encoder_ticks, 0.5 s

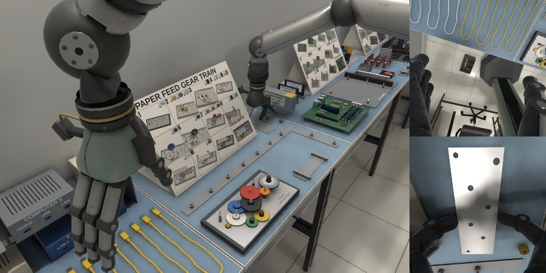R joints 94 46 -125 67 -61 14 -141, 591 -449 809, 0 -1 -100, -26 -97 1, 51, tips 0 -35 131, 23 103 129, 0 33 133, -23 103 129. L joints -18 145 18 113 -56 42 -125, 474 340 1120, 0 0 -100, 0 -100 0, 126, tips 0 76 145, 23 -74 147, 0 -74 147, -23 -74 147. Torso joints 730. Base. Camera 233 533 1426, 44 -71 -55, -87 -49 -5
3114,2572,628,2809,1354,2206,442,51,0,-35,131,23,103,129,0,33,133,-23,103,129,1840,3696,2257,3336,1416,2521,629,126,0,76,145,23,-74,147,0,-74,147,-23,-74,147,730,0,0,2048

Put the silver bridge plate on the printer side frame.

3110,2569,628,2804,1357,2206,443,51,0,-35,132,23,103,128,0,33,133,-23,103,129,1840,3696,2257,3336,1416,2521,629,126,0,76,145,23,-74,147,0,-74,147,-23,-74,147,729,0,0,2048
